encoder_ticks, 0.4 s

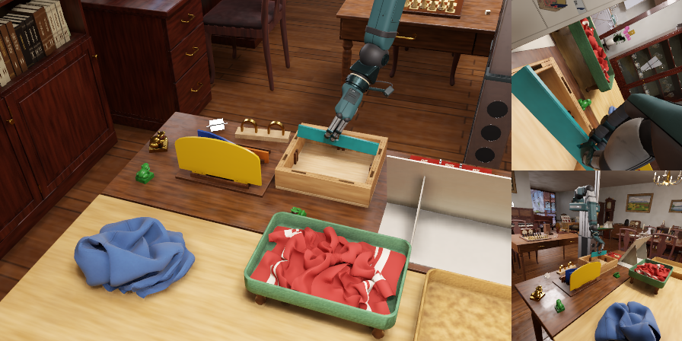R joints -67 85 76 -32 -30, 314 596 129, 39 14 -91, -2 99 15, 1, tips 14 39 124, 21 53 125, 4 55 125. Torso joints 936. Base. Camera 3 1778 972, 33 -71 -62, -92 -39 -5
1283,3016,2914,1689,1706,1,14,39,124,21,53,125,4,55,125,936,0,0,2048

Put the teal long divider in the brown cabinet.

1293,3038,2840,1796,1735,0,16,57,116,20,39,119,4,48,121,936,0,0,2048
